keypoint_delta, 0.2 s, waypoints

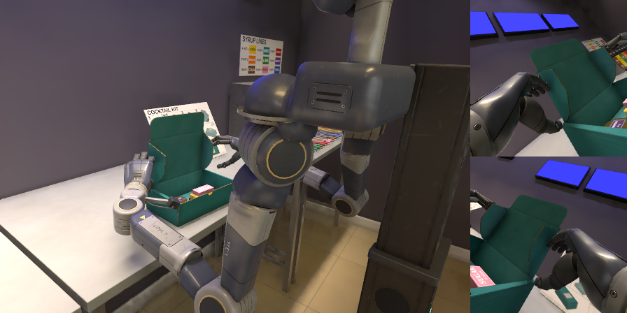R -60 346 1059, -89 45 0, -45 -89 0, 70, tips 15 4 124, 21 88 125, 4 89 125, -12 90 121, -28 92 108. L -248 347 845, -11 45 88, 6 89 -45, 69, tips 15 -4 124, 21 -88 125, 4 -89 125, -13 -90 122, -27 -90 109. Base. Camera 1368, 1 31 95, 100 -4 0

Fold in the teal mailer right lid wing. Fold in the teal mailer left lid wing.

R498500497501503500497496498t500500500i502503500l500500500 L501500502504503499505496503t500500500i502496500m500500500r500500500l500498499 B500500500
